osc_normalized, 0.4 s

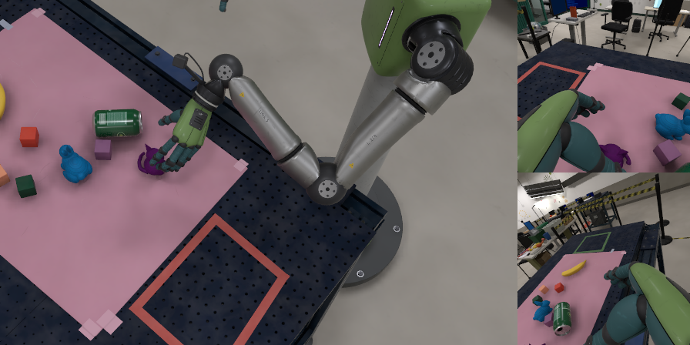R 523 -82 248, 54 66 -52, 76 -65 -3, 96, tips 15 -12 123, 21 106 124, 4 106 125, -13 107 122, -28 104 102. L 645 238 128, 61 -12 -79, -19 -98 0, 95, tips 15 9 124, 21 -99 126, 4 -102 125, -13 -103 122, -28 -102 104. Camera 656 1038 1390, -15 -48 -86, -99 14 10

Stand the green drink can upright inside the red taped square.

[0.000, 0.001, 0.000, 0.000, 0.000, 0.000, -1.00, 0.000, 0.000, 0.000, 0.000, 0.000, 0.000, 0.000, 0.000, 0.000, 0.000, 0.000, 0.000, 0.000, 0.000, 0.000, 0.254, -0.540, -0.065, 0.116, 0.051, 0.149, -0.97, 0.000, 0.000, 0.000, 0.000, 0.000, 0.000, 0.000, 0.000, 0.000, 0.000, 0.000, 0.000, 0.000, 0.000, 0.000]
